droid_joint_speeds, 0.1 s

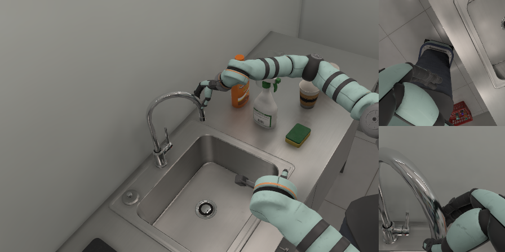R joints 43 85 -21 93 -151 93 -108, 542 -515 288, 49 23 -84, 33 -94 -7, 27, tips 13 20 105, 18 60 105, 3 60 105. L joints 117 44 -81 75 -68 111 -91, 406 -29 417, -48 -79 -38, -5 -40 91, 81, tips 13 10 103, 18 -89 104, 3 -90 105. Torso joints 330. Camera 608 415 1156, -1 -69 -72, -98 14 -12

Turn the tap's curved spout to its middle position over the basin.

[0.77, 0.03, -0.90, 0.30, -0.29, 0.45, 0.66, 0.69, 0.000, 0.000, 0.000, 0.000, -0.035, -0.005, 0.000, -0.029, -0.005, 0.06, 0.00, -0.04, -0.03, 0.04, 0.02, -0.03, 0.00, 0.000, 0.000, 0.000, 0.000, 0.000, 0.000, 0.000, 0.000, 0.000, -0.014]
